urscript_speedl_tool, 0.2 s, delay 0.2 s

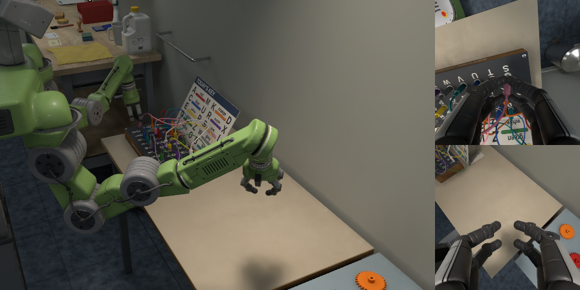R 132 748 1108, 13 85 51, 97 0 -24, 21, tips 19 -18 147, 18 19 147, -18 18 147, -18 -19 147. L -344 941 1901, 15 99 3, -20 0 98, 0, tips 18 5 148, 18 -7 149, -18 -11 147, -18 9 147. Base. Camera 1051, 0 49 87, 100 -1 0

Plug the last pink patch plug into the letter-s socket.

speedl(in_tool([0.000, 0.000, 0.000, 0.00, 0.00, 0.00]), a=5) # right
rq_move(213) # right
set_thumb([0.000, 0.000, 0.000]) # right
set_index([0.000, 0.000, 0.000]) # right
set_middle([0.000, 0.000, 0.000]) # right
set_ring([0.000, 0.000, 0.000]) # right
speedl(in_tool([0.000, 0.000, 0.000, 0.00, 0.00, 0.00]), a=5) # left
rq_move(255) # left
set_thumb([0.000, -0.018, -0.013]) # left
set_index([0.000, 0.016, -0.014]) # left
set_middle([0.000, 0.019, -0.011]) # left
set_ring([0.000, -0.019, -0.016]) # left
set_base([0.000, 0.000, 0.00])
